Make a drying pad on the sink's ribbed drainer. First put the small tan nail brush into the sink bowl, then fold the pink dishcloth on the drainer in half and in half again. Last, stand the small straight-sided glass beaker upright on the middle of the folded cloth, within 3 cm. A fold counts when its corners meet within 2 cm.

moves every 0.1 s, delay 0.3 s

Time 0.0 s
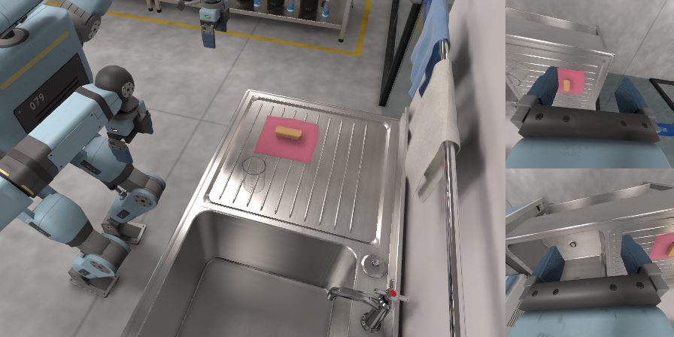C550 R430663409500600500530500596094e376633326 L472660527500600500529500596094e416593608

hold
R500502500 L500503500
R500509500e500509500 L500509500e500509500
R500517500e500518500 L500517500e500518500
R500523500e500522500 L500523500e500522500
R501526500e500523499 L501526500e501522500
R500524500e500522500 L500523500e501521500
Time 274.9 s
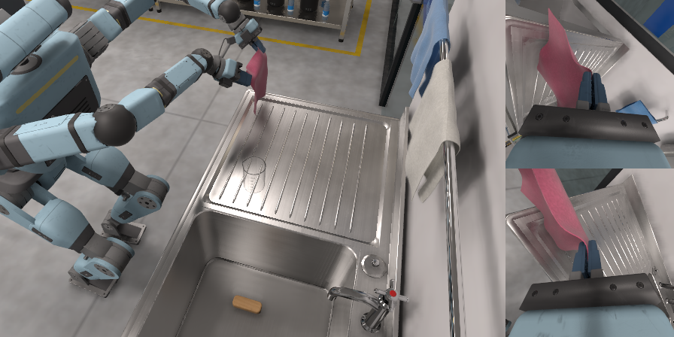C550 R500691513583554516553434447002e418653416 L512690554567569471574434514002e408661636

R521511493499500500500 L521510494
R520513494499499500500 L521513494501501500500
R519515494499499500500 L520514494
R518515494 L518514494501501499500
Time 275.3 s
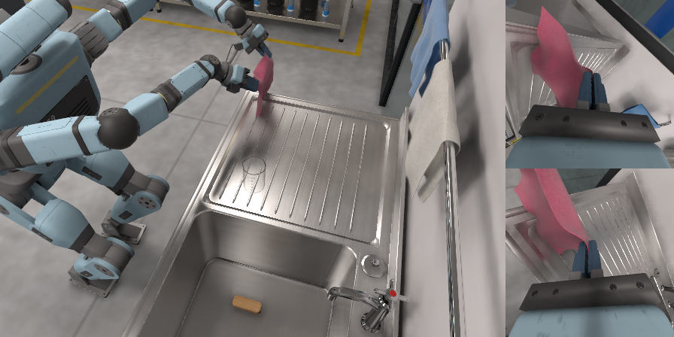C550 R507696510583554516553434447002e419657417 L519694552567568471574434513002e414659632

R517513495499499500500 L516513495501501499500
R515513495 L515512496501501499500
R513512496499499500500 L513512496
R511511496499499500500 L512511496501501500500
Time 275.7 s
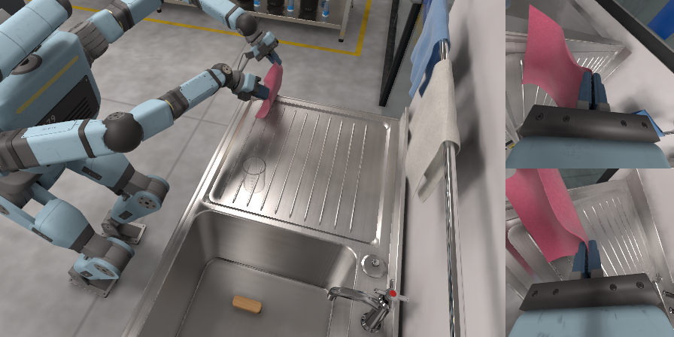C550 R516703508582554516554434448002e419663420 L528700549566569470574434512002e421657627

R510510496499499500500 L510510498502501500500
R509509497499499500500 L508508498501501499500e507497493
R505506499 L505505499
hold
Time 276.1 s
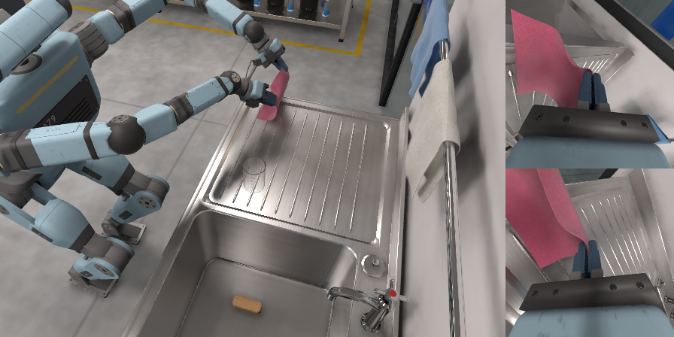C550 R522708506582555517555433450002e419668423 L535706547566569470574433510002e426657622

R499499500
hold
hold
hold
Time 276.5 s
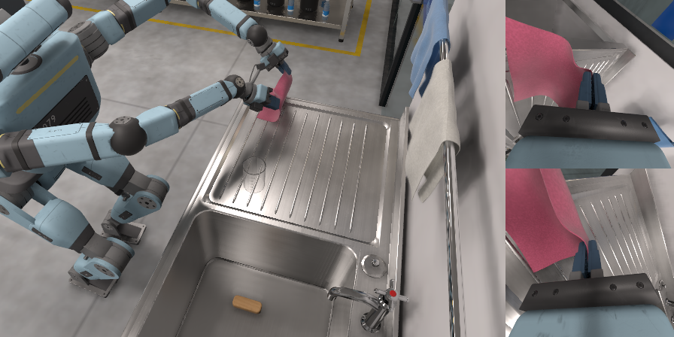C550 R524711505582555517556433451002e419670425 L537708546567568470573432509002e428656620

R496507503497497502500 L497507503503503500500
R492514505494495503500e499510501 L493514505506506500500e497509505
R492517506493495504500e500517501 L492517506507507500500e496512506
R493516505494495504500e500519501 L493517506507506500500e496508505
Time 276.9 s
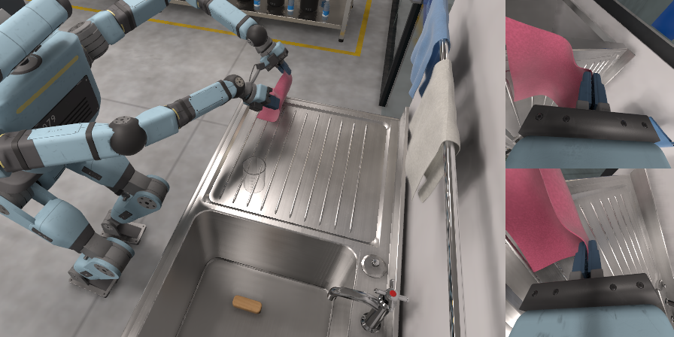C550 R524711505582555517556433451002e419670425 L537708546567568470573432509002e428656620

R493514505495495503500e499516500 L494515505505505499500
R493512504496496501500e500512500 L495514504504504499500
R494512504497497501500e499507500 L495514504503503499500
R495511503497497501500 L495513503503503499500
